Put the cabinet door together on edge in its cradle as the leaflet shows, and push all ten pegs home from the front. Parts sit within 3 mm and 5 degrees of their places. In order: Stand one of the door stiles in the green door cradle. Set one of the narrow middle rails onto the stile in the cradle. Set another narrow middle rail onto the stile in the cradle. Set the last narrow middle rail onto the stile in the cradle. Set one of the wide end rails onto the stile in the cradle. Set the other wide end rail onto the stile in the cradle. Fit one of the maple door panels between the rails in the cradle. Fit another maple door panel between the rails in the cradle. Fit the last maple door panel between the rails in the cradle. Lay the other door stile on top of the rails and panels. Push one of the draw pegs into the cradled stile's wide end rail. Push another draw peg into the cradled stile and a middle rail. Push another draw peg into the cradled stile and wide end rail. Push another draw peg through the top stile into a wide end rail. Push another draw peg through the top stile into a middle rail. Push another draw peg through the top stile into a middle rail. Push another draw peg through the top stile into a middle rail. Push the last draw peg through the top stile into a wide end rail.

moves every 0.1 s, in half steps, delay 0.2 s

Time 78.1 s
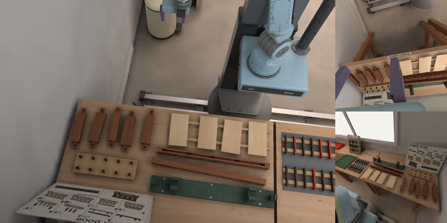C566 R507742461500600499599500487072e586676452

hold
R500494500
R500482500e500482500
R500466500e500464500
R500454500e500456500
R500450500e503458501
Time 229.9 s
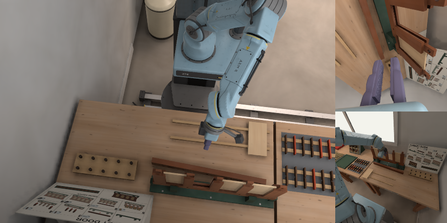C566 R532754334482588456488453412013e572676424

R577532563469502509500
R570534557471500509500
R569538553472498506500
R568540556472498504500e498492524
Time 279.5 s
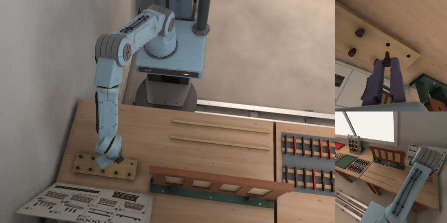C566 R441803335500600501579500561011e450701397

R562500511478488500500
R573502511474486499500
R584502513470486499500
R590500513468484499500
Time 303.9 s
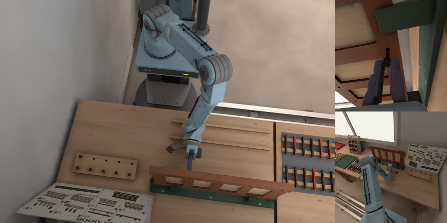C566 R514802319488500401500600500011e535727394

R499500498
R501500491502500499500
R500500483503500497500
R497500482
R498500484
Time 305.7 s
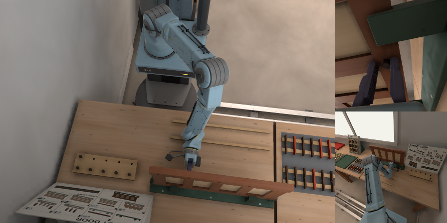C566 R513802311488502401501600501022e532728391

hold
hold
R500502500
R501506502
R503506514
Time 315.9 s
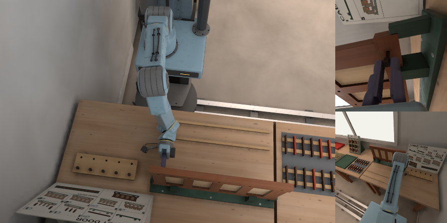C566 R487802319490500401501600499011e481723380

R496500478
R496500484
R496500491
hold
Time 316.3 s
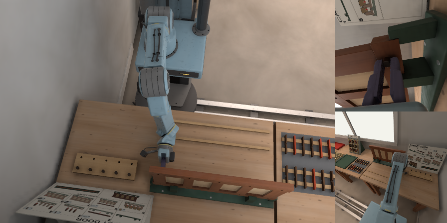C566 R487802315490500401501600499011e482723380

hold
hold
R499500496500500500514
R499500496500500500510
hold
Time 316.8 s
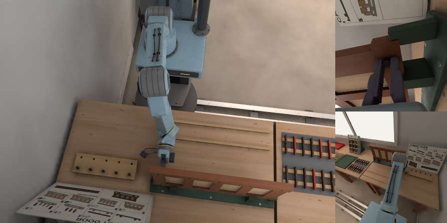C566 R487802314490500401501600499013e482723380

hold
hold
hold
R500504500
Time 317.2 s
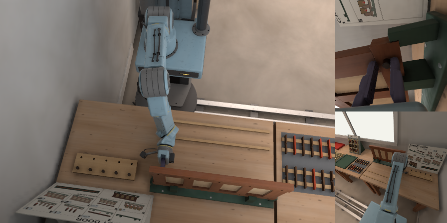C566 R487802314490500401501600500022e482723380

R499506503
R501506515
R502502529
R500496547505496496500e481486505
R496492553510492492500
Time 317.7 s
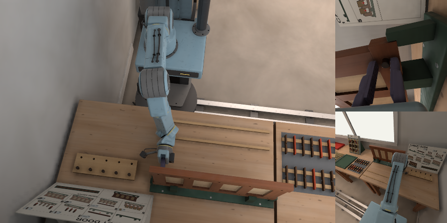C566 R487803316490500401501600499022e482724379

R485486533516488485500
R475484507523484481500
R469484492528484479500
R469484492531486480500
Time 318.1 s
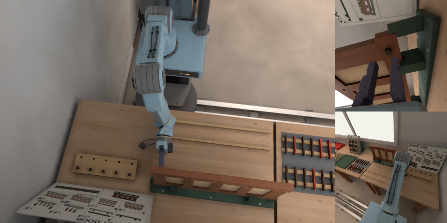C566 R485801324497509400508599509022e476715383

R470484494531490480500
R471488496531492480500
R468490495533496481500
R471494496534500483500
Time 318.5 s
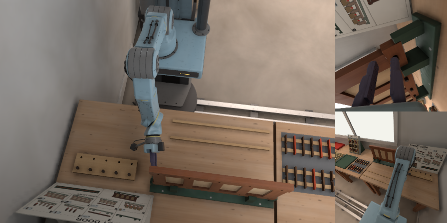C566 R478798322509530405521592532022e471702390

R473496495535504485500
R473498497535506485500
R473498497536508487500
R474502499534512489500
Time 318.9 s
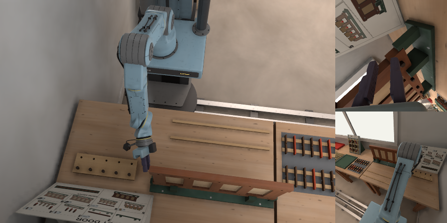C566 R472796321514552416532578553022e467695396

R478504498533514492500
R478506500535516491500
R477508500534518494500
R479510501533518496500
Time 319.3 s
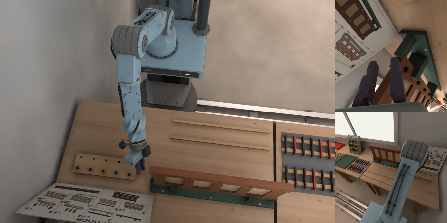C566 R467797321512571430543560568022e461692400

R484510502533518496500
R484510502533520496500
R483510500533520496500
R484510502533520498500
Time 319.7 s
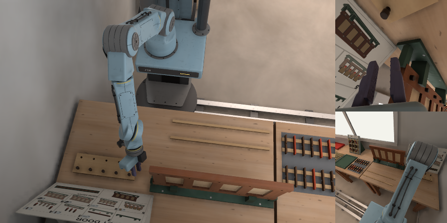C566 R462799321506586449554540574022e454694400

R482510503532520499500
R486508503532520499500
R484510504533518498500
R484510502533520498500
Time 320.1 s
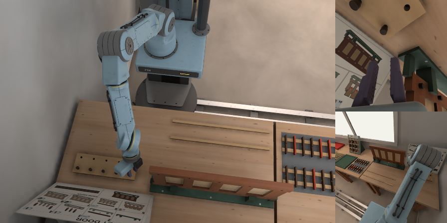C566 R459801321501595470566522572022e452700397

R484512502531520497500
R486516503527516498500
R490524502519510499500
R496530500509506501500
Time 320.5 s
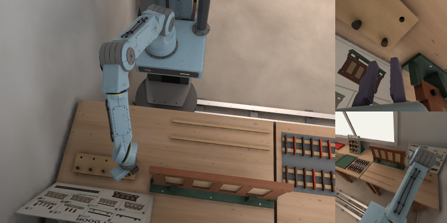C566 R455803322500600493576504565022e453708392

R498522501
R501508502500500500500
hold
R500500500
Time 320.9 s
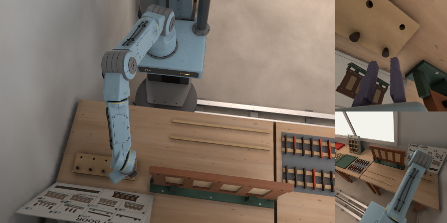C566 R454808322500600500579500562022e453711389

R500504500
R500522500502500499500
R500538500502502499500
R497530497
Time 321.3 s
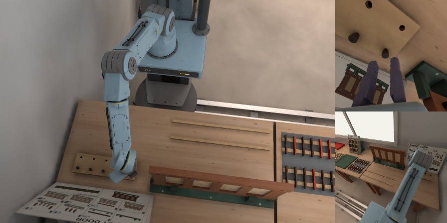C566 R454810322500600500579500562022e453713389

R496512495
R497502497
hold
R500500500500500500479
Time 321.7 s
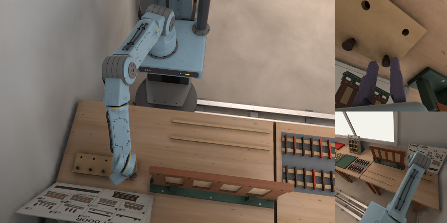C566 R454814321500600500579500561022e453716387

hold
hold
hold
hold
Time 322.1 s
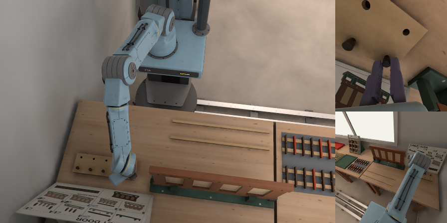C566 R454814321500600500579500561012e453716387

hold
R500496500
R500476500
R500456500
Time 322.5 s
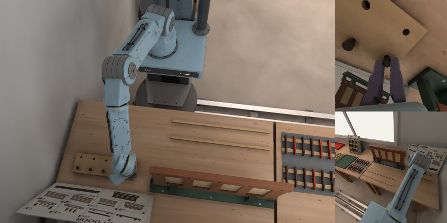C566 R454814321500600500579500561011e453716387

R498450501
R500460500
R499476498
hold
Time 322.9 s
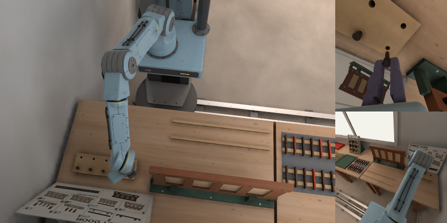C566 R454804321500600500579500561011e453710390

hold
hold
R519492510495498504500
R541482519491496510500
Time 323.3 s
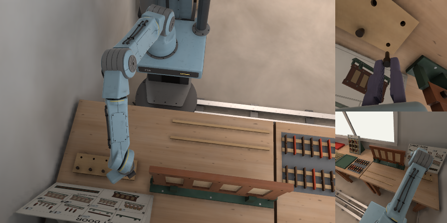C566 R454803321500600500579500561011e454710390

R563470526485494516500
R576464531482494520500
R585460534480492520500
R591458537478492521500
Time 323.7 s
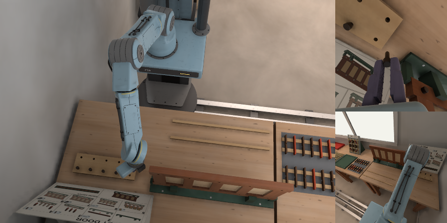C566 R466798327490599490576514563011e465697395

R590460535478492521500
R590458530478492521500
R590460528478492521500e603462547
R588462525478492521500e592472547
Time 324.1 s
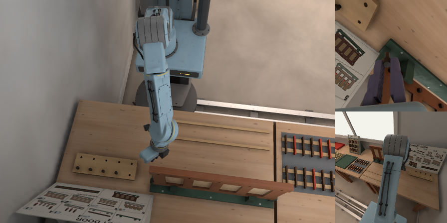C566 R485789334477593472568536563011e489684405

R585464522478490521500e597480547
R588464518478490521500e600488550
R594464516475490520500e596494552
R595464514474490521500
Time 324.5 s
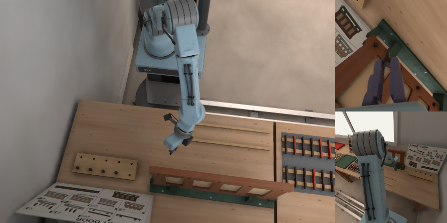C566 R504781340466582455557556560011e509679415

R597462509474488521500
R604464504474486521500
R604466498472486521500
R605468490471486519500
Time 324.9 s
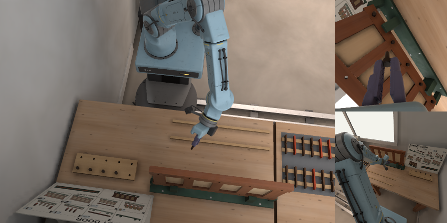C566 R525773342460566437542575552011e527680426

R606470482470484518500
R603474474472482517500
R600478465472480517500
R601482456471478515500
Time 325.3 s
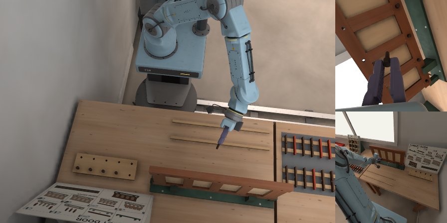C566 R551765338462543418524590536011e542686432

R600486448471478513500
R599486446471476513500
R599486446473476512500
R597486446473476512500
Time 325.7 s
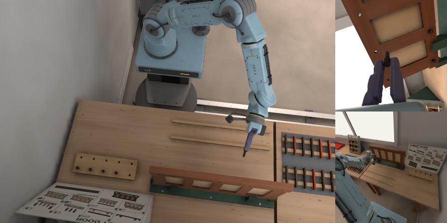C566 R570762329472523407512597521011e555699432

R589488441474478512500
R574490436478482510500
R545494438485488506500
R517498449493494503500
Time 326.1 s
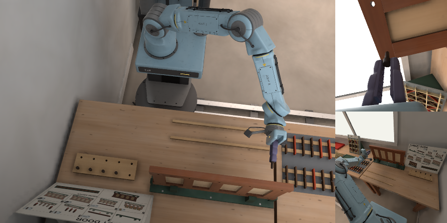C566 R589759318485504401502600504011e562715428

R500500466
hold
hold
hold
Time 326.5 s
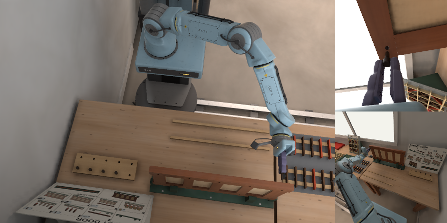C566 R592759310488500401500600500011e562720423

R499500496
R498498488502498499500
R497496482506498498500
R495496481
R496500482
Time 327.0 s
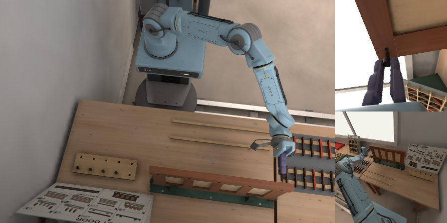C566 R592758309489501401501600501011e561720421

R498504484
R498502484
R498500484
R498500484
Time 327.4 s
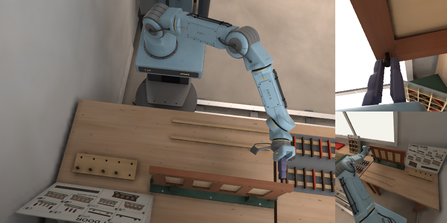C566 R591758305489503401501600503011e559722418

R497500486
R498500490
hold
hold
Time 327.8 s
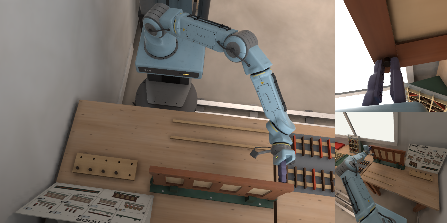C566 R590758302489503401501600503011e558724416

hold
R500500500500500500514
R499500498500500500510
hold
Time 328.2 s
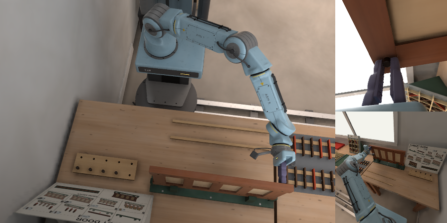C566 R590758301489503401501600503012e558724416

R500500500
hold
hold
hold
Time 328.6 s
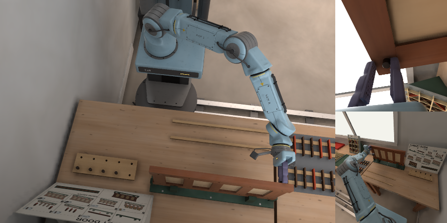C566 R590758301489503401501600503025e558724416

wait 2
R500502500
R501506502
R501506515
R500502530502502499500
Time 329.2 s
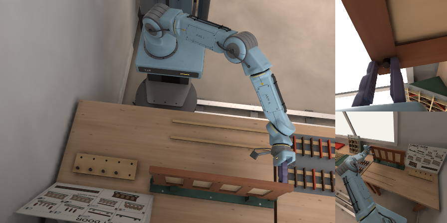C566 R590758301489503401501600503022e558724416

R490500553504504499500
R473508566507508497500
R439518559515516494500
R407526548522524492500
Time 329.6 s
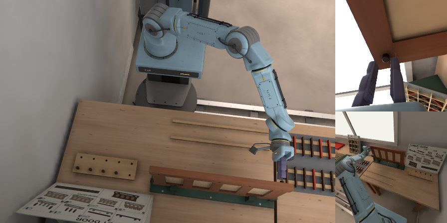C566 R589759310487505401502600505022e560717423

R394530537524526491500
R391532534526526490500
R391534534526526490500
R387534534526526490500
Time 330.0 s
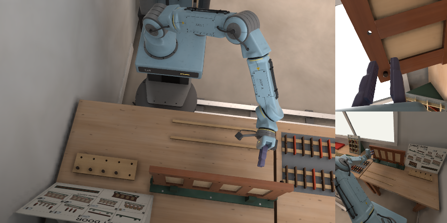C566 R570765320472521406510598519022e554705425

R390534531528524489500
R391532528527524488500
R390532526527524488500
R392532525527522488500
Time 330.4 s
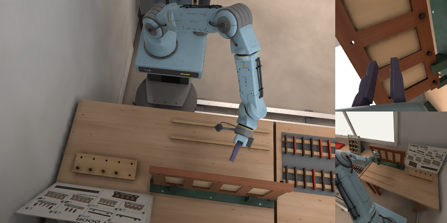C566 R546772326459541419522591535022e544695422

R391534524527520486500
R391532522526518484500
R393532517526518484500
R394532514525518482500
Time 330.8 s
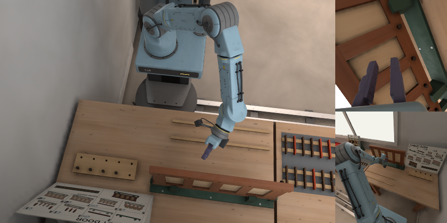C566 R523779331452560436537580547022e530689416

R393532510527516481500
R393530504526514479500
R397528498524510478500
R400528495521510477500
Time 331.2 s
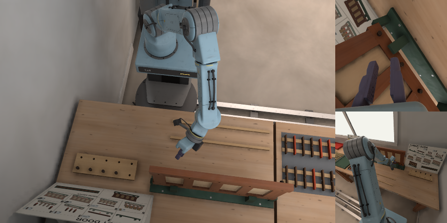C566 R499786333454577455552564556022e511686408

R400528490521508475500e387510467
R400530484522508473500e392520468
R403528481522506473500e395528471
R403528481520504473500e383538473
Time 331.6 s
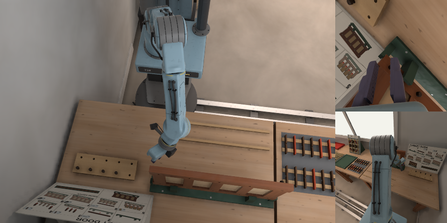C566 R477792331466590472566544561022e487689400

R403528481520504473500e375548479
R401528481520506473500
R408530481520506473500
R416532482518504474500
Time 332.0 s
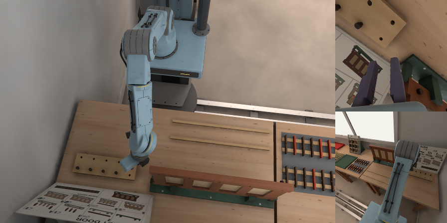C566 R456799326484598488575520563022e462699395

R440534488513502482500
R471536496505502492500
R495524498
hold
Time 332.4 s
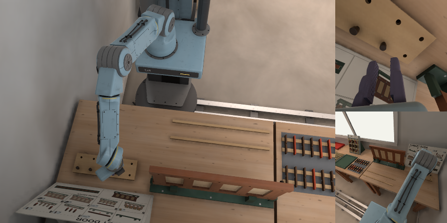C566 R441806323500600500578500562022e448712391

hold
hold
R500500500
R500502500
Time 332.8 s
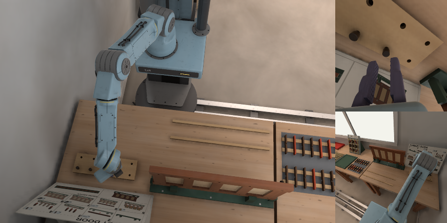C566 R441808323500600500578500562022e448713391

R499518503
R499536503500502500500
R498534501
R497518497
hold
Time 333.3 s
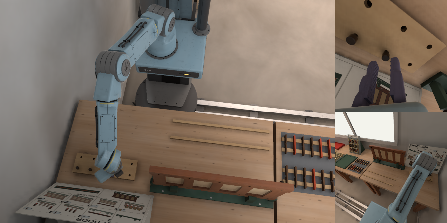C566 R440813323500600500579500561022e447716390

R497500499
R500500500500500500479
hold
hold
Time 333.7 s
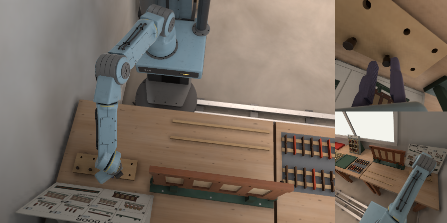C566 R440814323500600500579500561022e447717389

hold
hold
hold
hold
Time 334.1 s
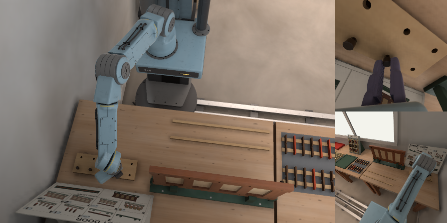C566 R440814323500600500579500561011e447717389

R500482500
R500458500
R500448500
R500456500
